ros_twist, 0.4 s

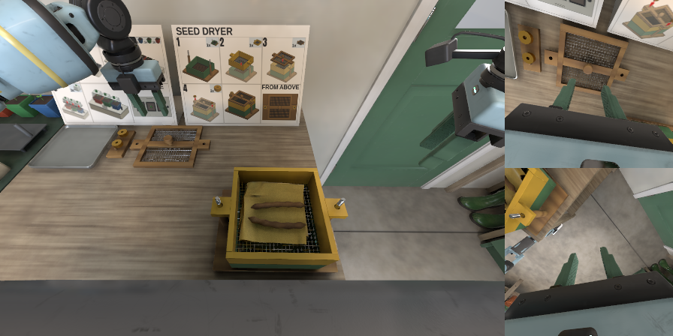R 411 -310 213, 0 0 -100, 86 -51 0, 42. L 620 271 143, 0 0 -100, 1 -100 0, 48. Base. Head 0 54. Camera 205 0 448, 59 0 -81, 0 -100 0

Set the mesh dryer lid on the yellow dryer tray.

right_twist: {linear: {x: 0.000, y: -0.001, z: -0.002}, angular: {x: 0.00, y: 0.00, z: 0.00}}
right_gripper: {position: 0.042}
left_twist: {linear: {x: 0.001, y: 0.004, z: -0.143}, angular: {x: 0.00, y: 0.00, z: 0.00}}
left_gripper: {position: 0.048}
cmd_vel: {linear: {x: 0.000, y: 0.000}, angular: {z: 0.000}}
head: {pan: 0.00, tilt: 0.00}
